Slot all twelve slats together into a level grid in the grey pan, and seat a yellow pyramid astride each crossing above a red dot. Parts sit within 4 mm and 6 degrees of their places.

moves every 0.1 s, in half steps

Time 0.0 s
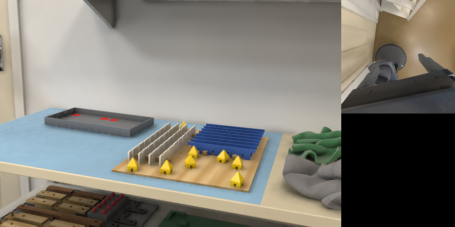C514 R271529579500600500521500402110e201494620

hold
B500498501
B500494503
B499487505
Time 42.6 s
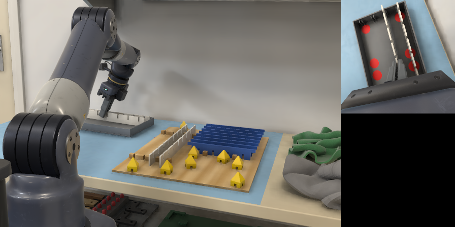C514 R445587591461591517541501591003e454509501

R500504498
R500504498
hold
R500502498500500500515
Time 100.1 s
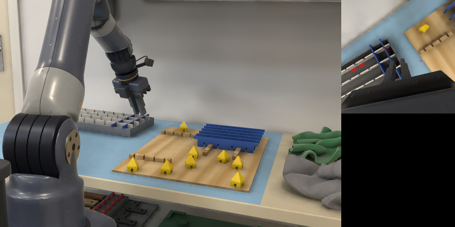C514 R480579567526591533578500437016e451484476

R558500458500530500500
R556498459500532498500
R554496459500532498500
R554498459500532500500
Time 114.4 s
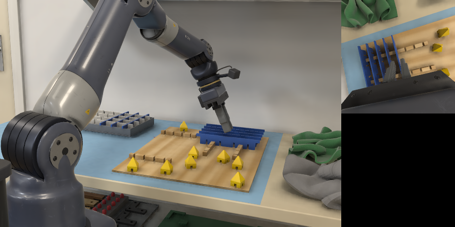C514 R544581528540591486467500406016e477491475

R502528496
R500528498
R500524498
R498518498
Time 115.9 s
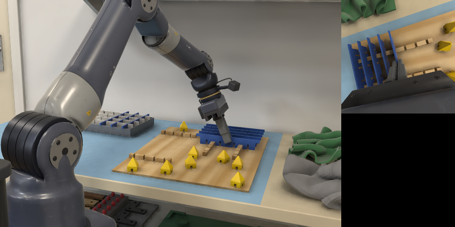C514 R544589528540591486467500406003e479493477

R500490498
R500480498
R498470498
R498466500
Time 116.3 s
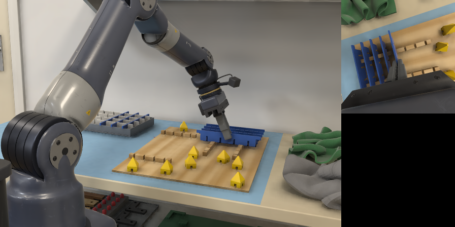C514 R544585527540591486467500406003e478492476

R498464500
R498466500
R488472505500494500500
R477480512500488500500
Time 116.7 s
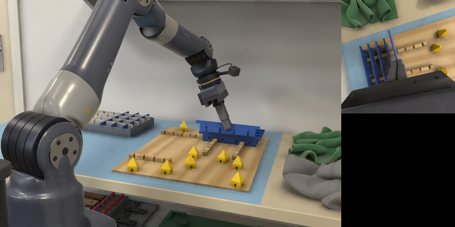C514 R543578528540591486468500405003e476489474

R464488523500482500500
R453494530500478500500
R445496533500474500500
R441498536500472500500
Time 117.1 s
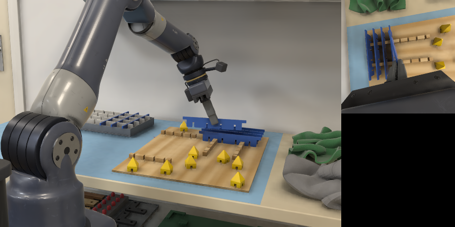C514 R534577535542591493484500401003e470487473

R439498536500472500500
R441498536502474500500
R441500536500474502500
R439500536500472502500
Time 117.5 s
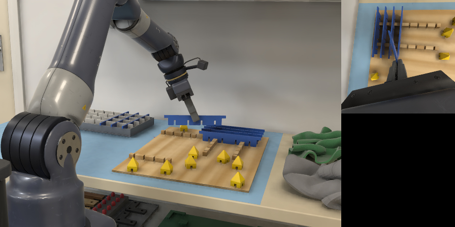C514 R520577543542591502505499400003e464485474

R439500536500472500500
R439498536502474500500
R441500536500474500500
R443500533500472500500
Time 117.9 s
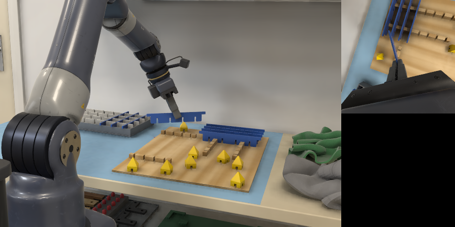C514 R507577551541590510526499403003e459484474

R441500536500472500500
R439496536500474502500
R439498536500474502500
R439500536502472500500
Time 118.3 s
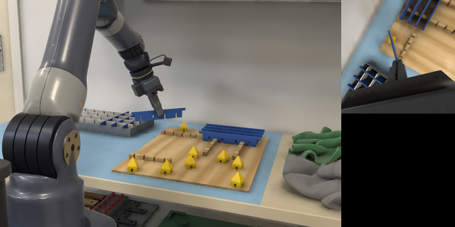C514 R495577558538591517543499410003e454484476

R439500534502472500500
R439498534500474500500
R439498536500474500500
R439500538500472502500
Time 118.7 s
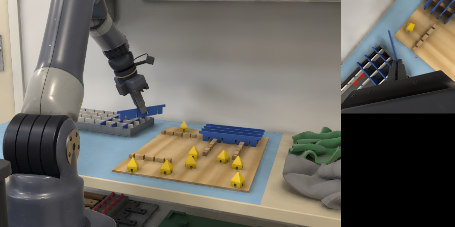C514 R479577567534590526563499422003e449485478

R441498538500472502500
R441496536500474500500
R441496536500474500500
R441498534500472500500
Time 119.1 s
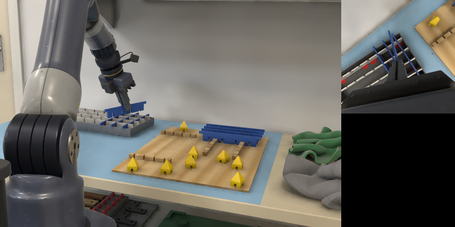C514 R466577575527591532577499437003e446487481

R439496534502472502500
R440496530502474502500
R448498527500476500500
R456502524500480500500
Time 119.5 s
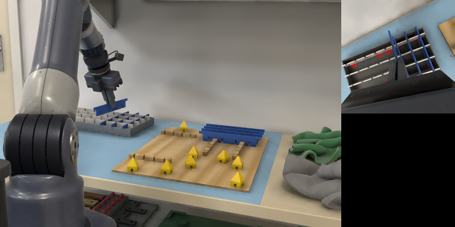C514 R453577583520591537589499453003e442489484

R471506517500488500500
R483510510500492500500
R492514503
R498514500
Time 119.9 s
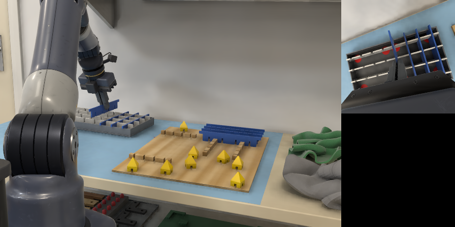C514 R448579586518591538591499460003e440491486

R500508498
hold
R502498498
hold
hold
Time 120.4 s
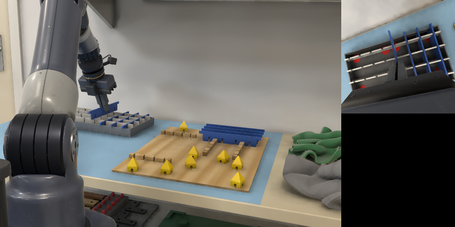C514 R448580586518591538591499460003e440491487

hold
R502498498
R502500498
R502502498
R502504498
R500504498
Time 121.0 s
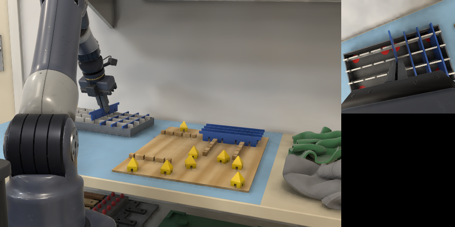C514 R448581586518591538591499460003e440492487

R500506500
R500508500
R502508498
R502506498
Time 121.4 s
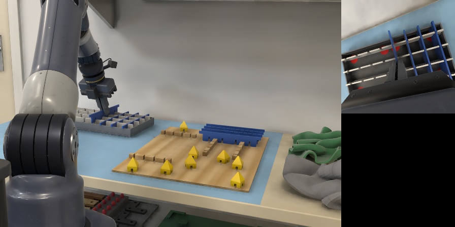C514 R448583586518591538591499460003e440492488

R502506498
R502508498
R502510500
R500508498
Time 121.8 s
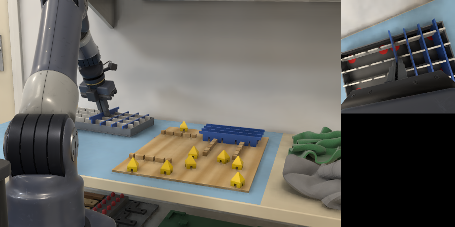C514 R448585586518591538591499460003e440493488

R500508498
R502508498
R502508498
R502506498
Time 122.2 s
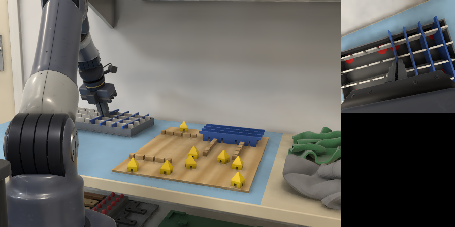C514 R448588586518591538591499460003e440494489

R502506498
R502504498
R500504498
hold
hold
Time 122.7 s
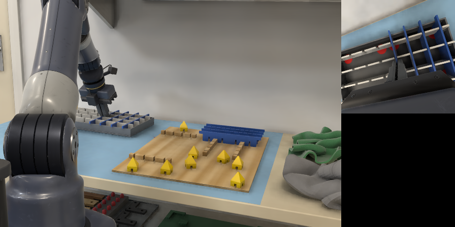C514 R449589586518591538591499460003e440494490

R500502498500500500514
R500502498500500500511
hold
hold
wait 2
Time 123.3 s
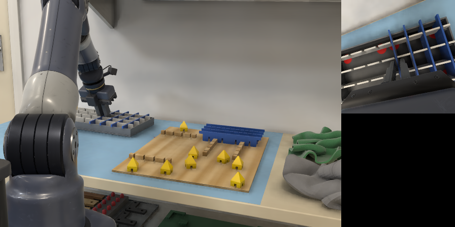C514 R448589586518591538591499460014e440494490

R500488500
R500476500
R500466498
R502462498500500502505
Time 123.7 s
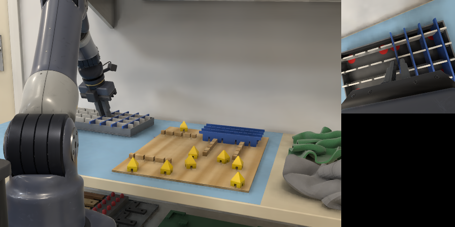C514 R448585586518591538591499460014e440493488

R510464495500504500500
R521470490500508500500
R540482478500516500497
R559492466500524500500
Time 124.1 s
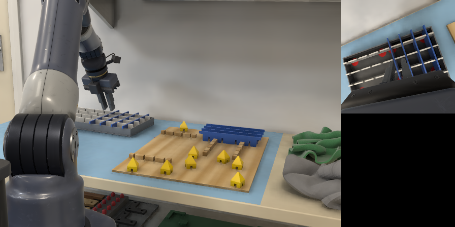C514 R453579584520591537589499454017e442490485

R569498462502528500500
R571500459502530500500
R575500459500532500500
R575498461500532500500
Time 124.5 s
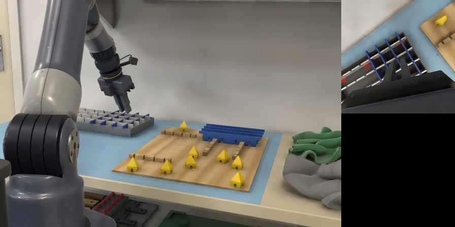C514 R469579576528591532576500435016e447487482

R573500461500532500500
R571498461500532500500
R571496461500532500500
R571496461500532500500
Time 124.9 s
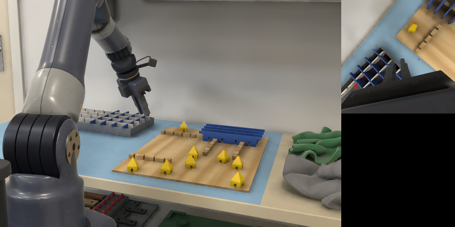C514 R485579568534591524557500418016e452486480

R571496459500530498500
R573496459500530498500
R573498459500532500500
R575500459500532500500
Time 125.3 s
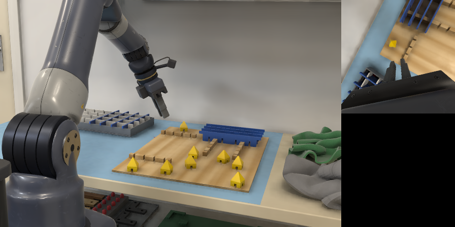C514 R501579559539591515536500407016e457486478

R575498461500532500500
R573496461500532500500
R571496461500530500500
R569496462500530500500
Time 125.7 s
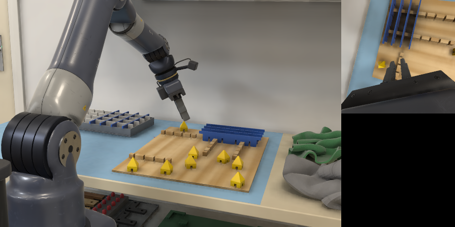C514 R517578551542591506513500401016e463487478

R571498461500532500500
R571500459500532498500
R571500459500532498500
R569498462500530500500
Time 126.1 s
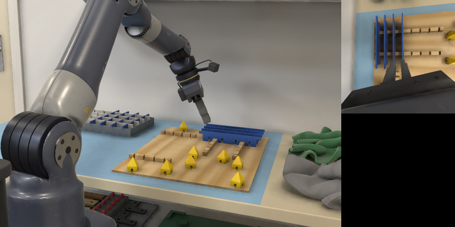C514 R532578543542591495489500401016e471490478

R565498462500528500500
R557498465500526500500
R544504474500522500500
R529514483500514500500
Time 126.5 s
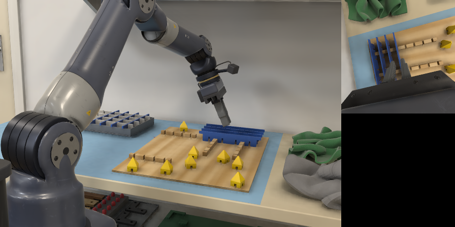C514 R545579536540591487469500405016e478494478

R515522489500506498500
R505526493500502498500
R500528498
R500528498
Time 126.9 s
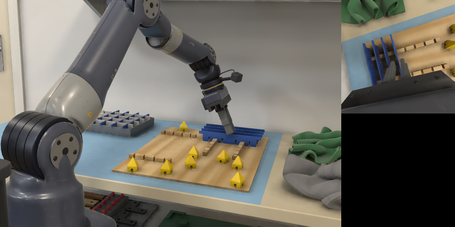C514 R547585535540591486466500406016e480496480

R498522498
R498516498
hold
hold
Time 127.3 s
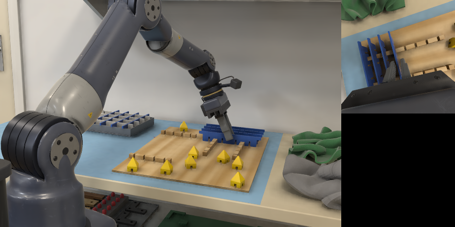C514 R547588535540591486466500406016e480497481

R500498500500500500484
hold
hold
hold
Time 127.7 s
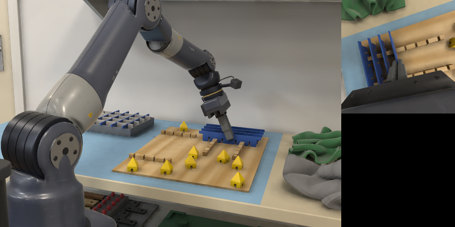C514 R547588535540591486466500406004e480498481

hold
hold
R500490498
R498478498
R498470498
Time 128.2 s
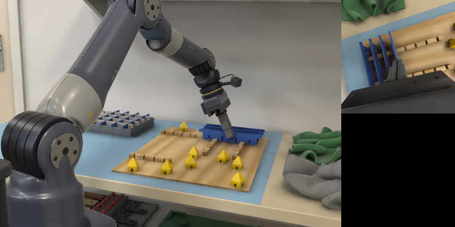C514 R547586535540591486466500406003e480497480

R498468500
R498466500
R496466500
R487472507500494500500
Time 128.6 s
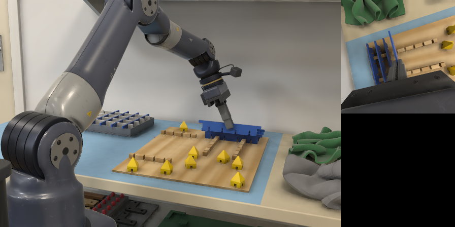C514 R546579535540591486467500406003e479495479

R473482515500488500500
R458492522500482500500
R446498527500478500500
R439498532500474500500
